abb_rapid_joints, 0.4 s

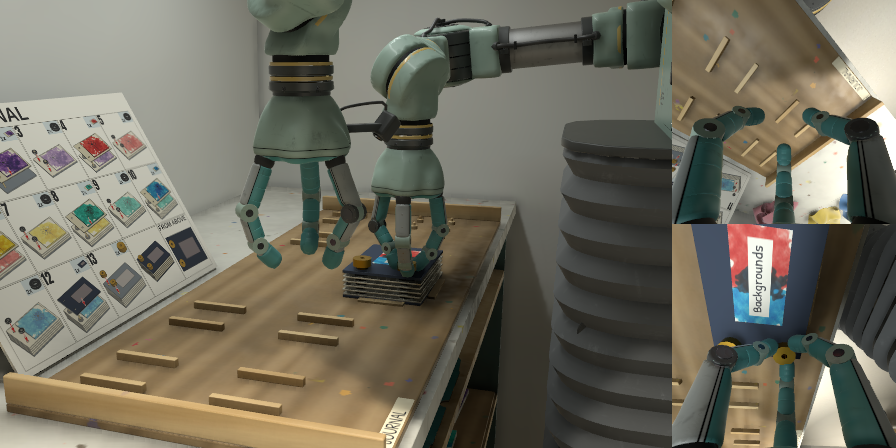R joints 85 5 -94 103 -129 105 90, 399 57 62, 0 -1 -100, -91 42 0, 18, tips 0 -16 145, 16 4 146, -13 12 146. L joints 121 52 -129 113 -102 84 -169, 446 300 138, -1 0 -100, -95 30 1, 48, tips 0 32 147, 28 -16 146, -28 -16 147. Torso joints 332. Base. Camera 201 937 325, 31 -92 -23, -95 -32 0
T_ROB_R: MoveAbsJ [84.7,5.4,-94.3,103.2,-129.3,105.0,90.1], vmax, fine, tool0;
T_ROB_R: g_MoveTo 17.6;
T_ROB_R: Set_thumb [0.0,-16.1,145.2];
T_ROB_R: Set_index [16.1,4.5,146.0];
T_ROB_R: Set_middle [-13.0,11.8,146.0];
T_ROB_L: MoveAbsJ [121.0,52.0,-129.4,113.0,-101.6,83.5,-169.3], vmax, fine, tool0;
T_ROB_L: g_MoveTo 47.7;
T_ROB_L: Set_thumb [0.0,31.5,146.7];
T_ROB_L: Set_index [27.8,-16.4,146.5];
T_ROB_L: Set_middle [-27.5,-15.8,146.7];
Set_torso [331.7];
Set_base [0.0,0.0,0.0];

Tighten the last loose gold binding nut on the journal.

T_ROB_R: MoveAbsJ [83.0,5.4,-92.3,103.2,-131.9,108.0,104.5], vmax, fine, tool0;
T_ROB_R: g_MoveTo 2.7;
T_ROB_R: Set_thumb [0.0,-2.5,138.4];
T_ROB_R: Set_index [-9.8,1.3,132.0];
T_ROB_R: Set_middle [3.6,-7.7,132.9];
T_ROB_L: MoveAbsJ [121.0,52.0,-129.4,113.0,-101.6,83.5,-169.4], vmax, fine, tool0;
T_ROB_L: g_MoveTo 47.6;
T_ROB_L: Set_thumb [0.0,31.7,146.7];
T_ROB_L: Set_index [27.1,-17.1,147.2];
T_ROB_L: Set_middle [-28.0,-15.5,146.8];
Set_base [0.2,0.0,0.0];
